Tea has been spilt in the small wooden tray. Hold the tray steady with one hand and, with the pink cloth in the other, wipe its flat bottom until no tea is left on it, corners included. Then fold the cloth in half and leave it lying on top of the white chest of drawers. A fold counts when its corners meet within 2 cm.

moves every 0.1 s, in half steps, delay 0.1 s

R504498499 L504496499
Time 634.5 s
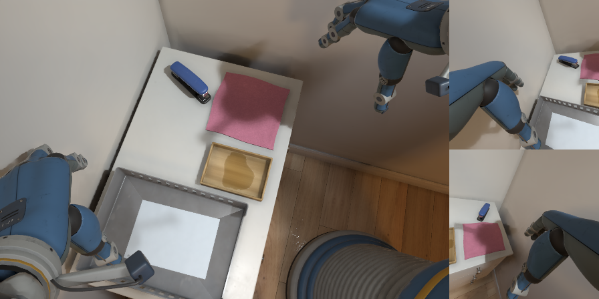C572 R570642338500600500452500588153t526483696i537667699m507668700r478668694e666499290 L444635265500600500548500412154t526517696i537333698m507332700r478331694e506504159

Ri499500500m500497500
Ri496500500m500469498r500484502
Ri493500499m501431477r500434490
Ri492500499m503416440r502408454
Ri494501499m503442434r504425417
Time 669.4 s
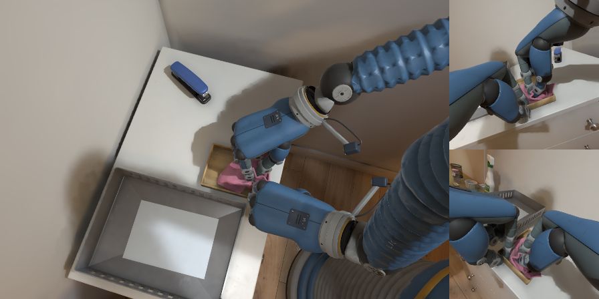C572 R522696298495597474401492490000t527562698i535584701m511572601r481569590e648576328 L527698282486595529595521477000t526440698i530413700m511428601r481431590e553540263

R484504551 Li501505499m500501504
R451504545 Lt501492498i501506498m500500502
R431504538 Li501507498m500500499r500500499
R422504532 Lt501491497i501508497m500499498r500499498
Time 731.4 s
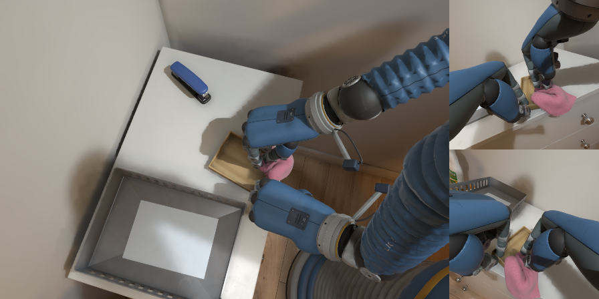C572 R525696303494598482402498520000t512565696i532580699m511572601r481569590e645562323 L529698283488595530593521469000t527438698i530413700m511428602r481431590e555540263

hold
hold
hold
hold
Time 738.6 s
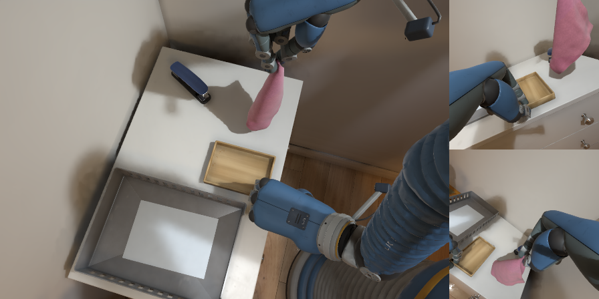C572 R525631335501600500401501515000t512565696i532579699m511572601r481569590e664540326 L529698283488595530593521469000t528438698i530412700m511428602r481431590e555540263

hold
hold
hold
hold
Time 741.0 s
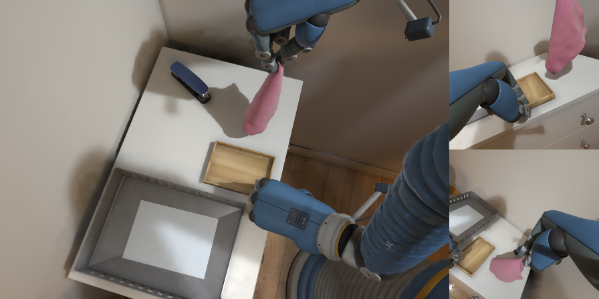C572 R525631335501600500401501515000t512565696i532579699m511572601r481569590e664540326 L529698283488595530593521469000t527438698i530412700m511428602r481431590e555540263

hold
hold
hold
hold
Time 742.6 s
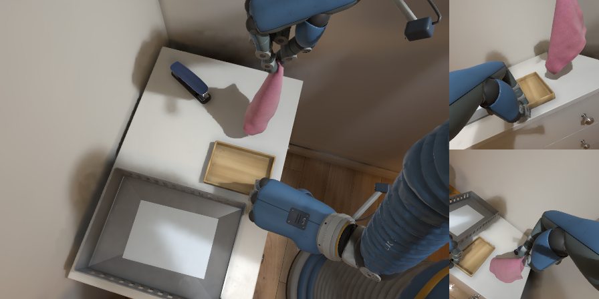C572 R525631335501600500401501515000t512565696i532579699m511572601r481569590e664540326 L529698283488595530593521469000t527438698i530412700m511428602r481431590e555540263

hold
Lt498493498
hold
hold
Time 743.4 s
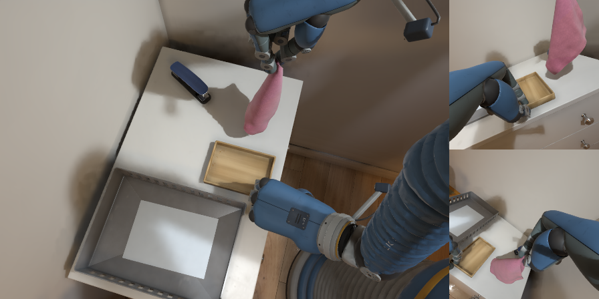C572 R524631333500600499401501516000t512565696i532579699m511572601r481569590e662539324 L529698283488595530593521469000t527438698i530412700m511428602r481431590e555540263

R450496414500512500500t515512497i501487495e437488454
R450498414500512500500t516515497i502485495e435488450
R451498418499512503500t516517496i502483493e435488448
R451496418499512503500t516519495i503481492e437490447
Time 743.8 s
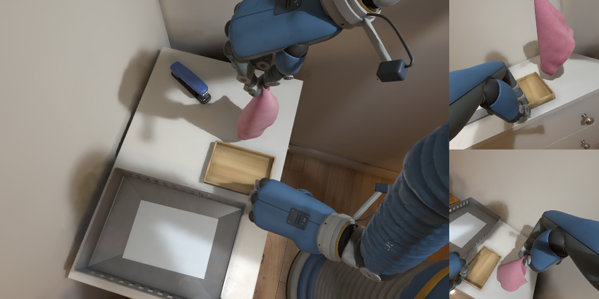C572 R516631321501600498403501522000t512565696i532578699m511572601r481569590e655536318 L529698283488595530593521469000t527438698i530412700m511428602r481431590e555540263

R452498422499512503500t516522494i503479491
R458508431499510503500
R468524446t516521494
R479536463499504503500
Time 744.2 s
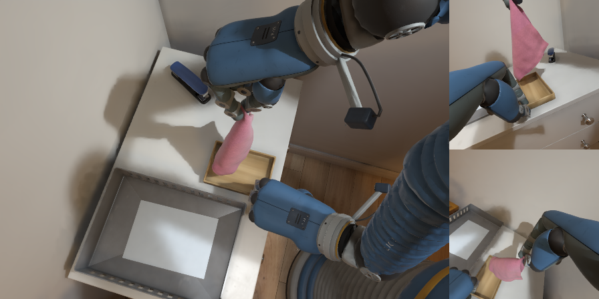C572 R507633308500600497404501529000t512565696i532578699m511572601r481569590e643532307 L529698283488595530593521469000t527438698i530412700m511428602r481431590e555540263

R490542480
R499546498
R507550512
R514552525t516519495i502482492e495544526
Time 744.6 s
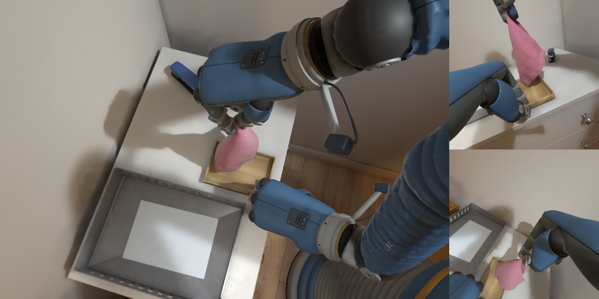C572 R505641306500600497404501530000t512565696i532578699m511572601r481569590e640534305 L529698283488595530593521469000t527438698i530412700m511428602r481431590e555540263

R518552534t516520495i503480492
R520552535t517518496i504481493m500500499r500500499
R520552535500498500500t517516496i503484493
R518558523498494501500t515518495i501484493
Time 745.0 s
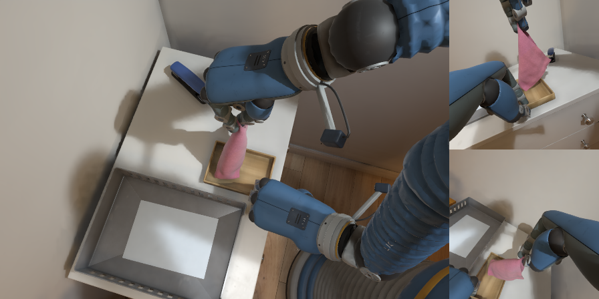C572 R507649311500600496404501529000t513565696i535577699m511572601r481569590e640538308 L529698283488595530593521469000t527438698i530412700m511428602r481431590e555540263

R511562511498488501500t515520494i501481492
R509568501498484501500t516521494
R506570493496482501500t515521494e498590539
R505570490497480503500i499481492m500500501r500500501e501594540
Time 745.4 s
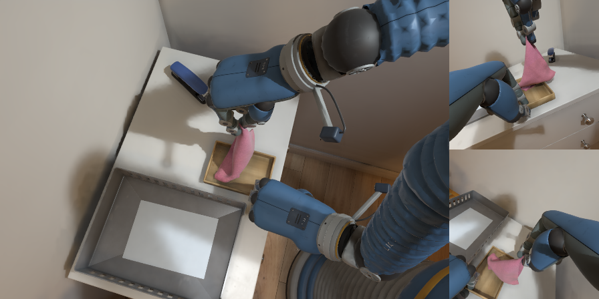C572 R508660313500600495403501523000t515565696i536577699m511572600r481569589e641546313 L529698283488595530593521469000t527438698i530412700m511428602r481431590e555540263

R505566490497480503500e502596538
R505546492e500574528
Re500550517
hold
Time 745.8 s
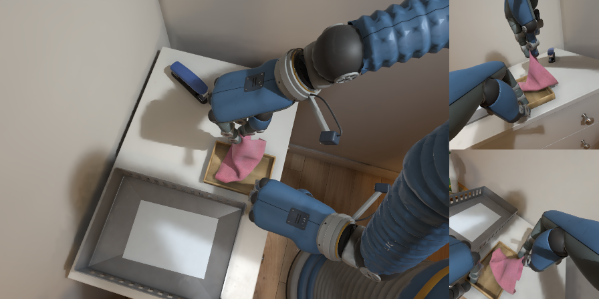C572 R509670312500600494401501513000t513565696i533577699m511572601r481569590e641558318 L529698283488595530593521469000t527438698i530412700m511428602r481431590e555540263

R504496499
Rt515516496i501486494m500500499r500500499
Rt514510498i499493497
hold
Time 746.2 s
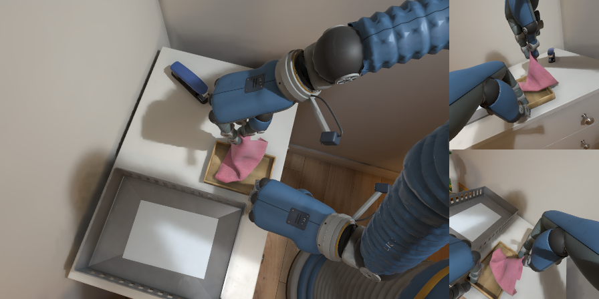C572 R509671312499600493401500513000t512565696i532578699m511572601r481569589e642559319 L529698283488595530593521469000t527438698i530412700m511428602r481431590e555540263

Rt515509499
hold
hold
hold
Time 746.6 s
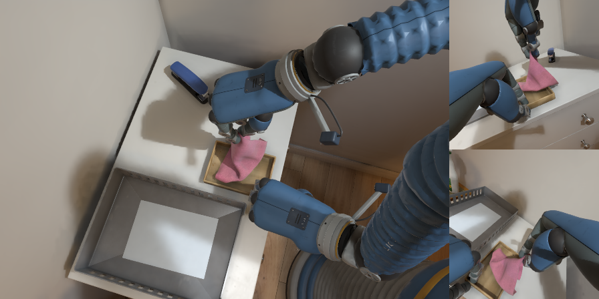C572 R509671312499600493401500513000t511565696i531579699m511572600r481569589e642559319 L529698283488595530593521469000t527438698i530412700m511428602r481431590e555540263

R504518488496488500500
R505538474494476500500m500500501r500500501
R508558465491466499500t516510499i502490497
R507562463490464502500t516513498i502488496
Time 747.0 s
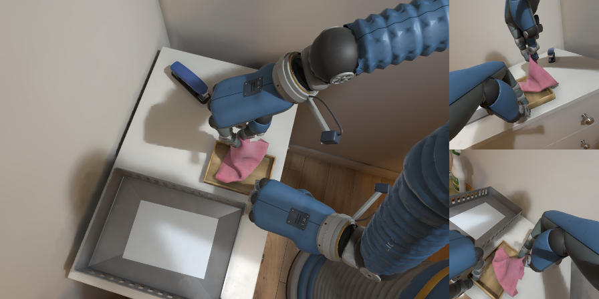C572 R509674309501600492400501505000t511565696i531579699m511572601r481569590e642564321 L529698283488595530593521469000t527438698i530412700m511428602r481431590e555540263

R507558467490468502500t516515497i502485495
R502556471492474501500t516517496i502483494
R498552477t516520495i503482493
R493548483496492501500t517522494i504479492
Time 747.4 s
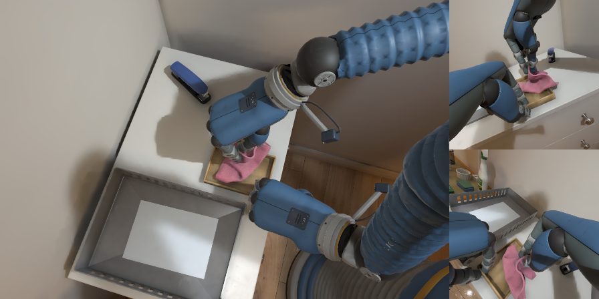C572 R509684304503599487401501487000t512565696i531579699m511572601r481569590e642582324 L529698283488595530593521469000t527438698i530412700m511428602r481431590e555540263

R493544488
R493540492
R495536493t512522493
R499530496i495483492
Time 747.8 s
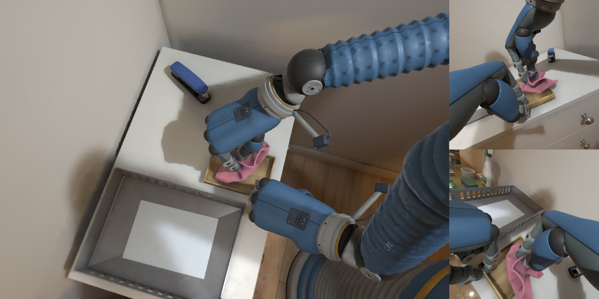C572 R507693302503599486401501484000t517565697i540575698m511572601r481569590e639591321 L529698283488595530593521469000t527438698i530412700m511428602r481431590e555540263

R501520497
hold
hold
hold
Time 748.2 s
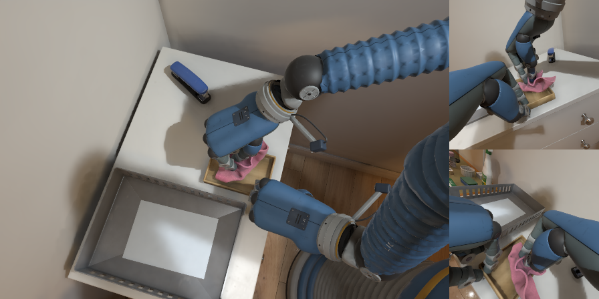C572 R507695302503599486401501485000t511566696i531579699m511572601r481569590e638592321 L529698283488595530593521469000t527438698i530412700m511428602r481431590e555540263

hold
hold
R498504505
R492502507
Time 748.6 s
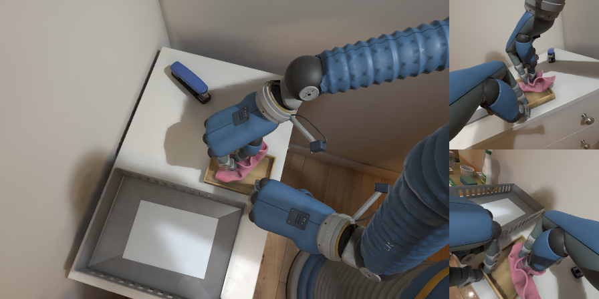C572 R507695302503599486401501485000t512566696i531579699m511572601r481569590e638592320 L529698283488595530593521469000t527438698i530412700m511428602r481431590e555540263

R484502508
R482502509
R479502508
R478502511
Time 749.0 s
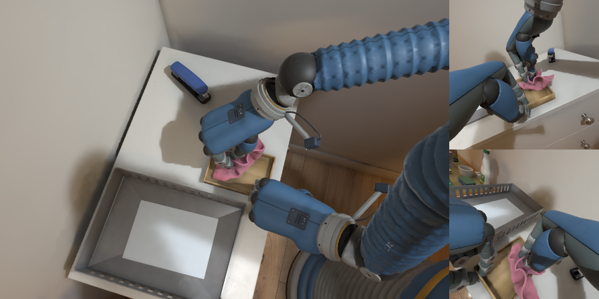C572 R503694303503599486401501485000t512565696i532579699m511572601r481569590e635594318 L529698283488595530593521469000t527438698i530412700m511428602r481431590e555540263

R478502511
R478502511
R483494511e480530476
R489486511e485526482
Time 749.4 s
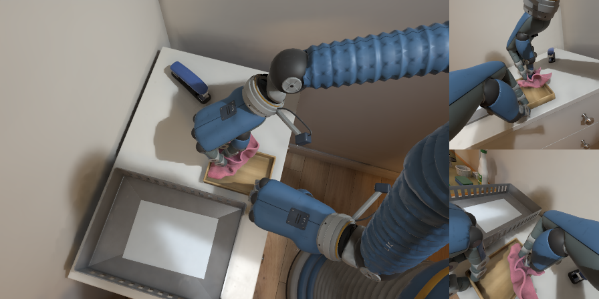C572 R500694305504599486401501485000t512565696i532578699m511572601r481569590e632597314 L529698283488595530593521469000t527438698i530412700m511428602r481431590e555540263

R493488509e485520484
R498496507e490520487
R502508506
R503514503t516515496i502485494m500500499r500500499
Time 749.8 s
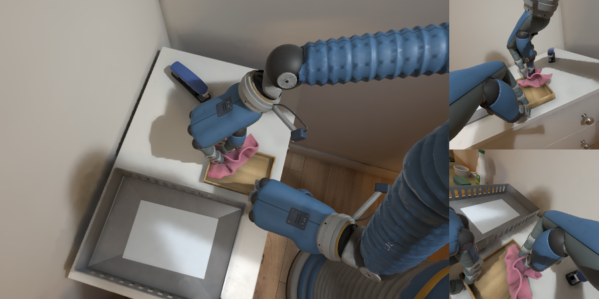C572 R498694307503599486401501485000t512565696i532579699m511572601r481569590e631598314 L529698283488595530593521469000t527438698i530412700m511428602r481431590e555540263

R507508497t516517496i502484494
R511500489t516519495i503481493
R506490483t517522494i504479491
R501486474
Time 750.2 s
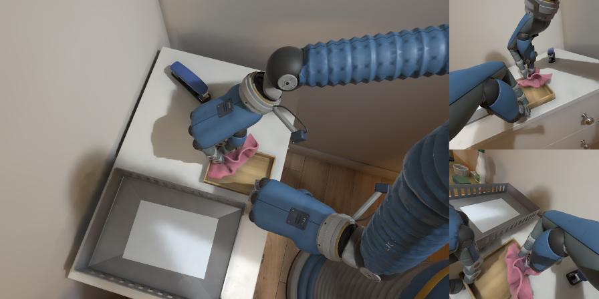C572 R499694306503599486401500485000t511565696i532577698m511572600r481569589e632598314 L529698283488595530593521469000t527438698i530412700m511428602r481431590e555540263

R494486472r500500501
R492490475m500500501
R494502485t516520495i502484494
R499510492t515514497i500491496m500500499r500500499
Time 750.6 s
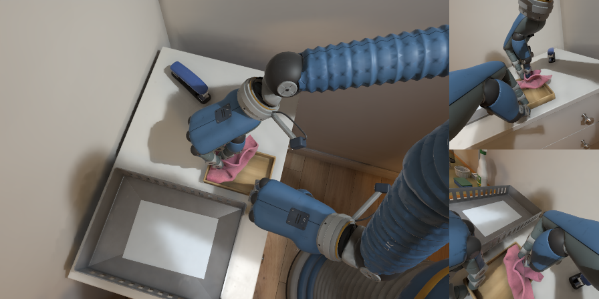C572 R497693303503599486401501485000t512564696i533576698m511572601r481569590e631596313 L529698283488595530593521469000t527438698i530412700m511428602r481431590e555540263

R507512495t515510499i500494498m500500499
R517506495t515512498i501491497
R527500498t516515497i502488495m500500501
R538498498t516517496i502486494r500500501
